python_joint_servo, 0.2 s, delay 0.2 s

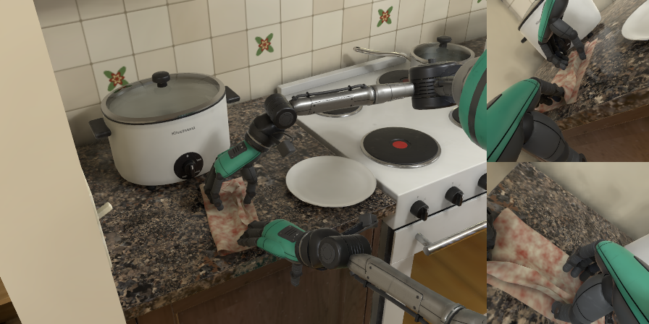R joints -47 54 49 107 65 -51 2, 352 -569 21, 4 -2 -100, 98 -21 4, 46, tips 15 17 124, 21 77 125, 4 77 125, -13 78 122, -28 80 110. L joints 63 -22 -96 58 -138 22 -155, 346 -400 -5, 10 -38 -92, -26 88 -39, 96, tips 15 12 123, 21 -106 124, 4 -106 126, -13 -107 122, -28 -104 102. Torso joints 321. Camera 669 220 669, -34 -77 -54, -90 44 -6
right.servo_j([-0.814, 0.944, 0.855, 1.872, 1.131, -0.893, 0.039])
right.gripper.move(0.046)
right.move_thumb(0.015, 0.017, 0.124)
right.move_index(0.021, 0.077, 0.125)
right.move_middle(0.004, 0.077, 0.125)
right.move_ring(-0.013, 0.078, 0.122)
right.move_little(-0.028, 0.080, 0.110)
left.servo_j([1.107, -0.378, -1.678, 1.013, -2.412, 0.386, -2.697])
left.gripper.move(0.096)
left.move_thumb(0.015, 0.012, 0.123)
left.move_index(0.021, -0.106, 0.124)
left.move_middle(0.004, -0.106, 0.126)
left.move_ring(-0.013, -0.107, 0.122)
left.move_little(-0.028, -0.104, 0.102)
torso.move(0.321)

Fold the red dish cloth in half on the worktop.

right.servo_j([-0.810, 0.943, 0.837, 1.863, 1.126, -0.878, 0.037])
right.gripper.move(0.045)
left.servo_j([1.109, -0.374, -1.676, 1.022, -2.416, 0.392, -2.693])
left.move_middle(0.005, -0.105, 0.125)
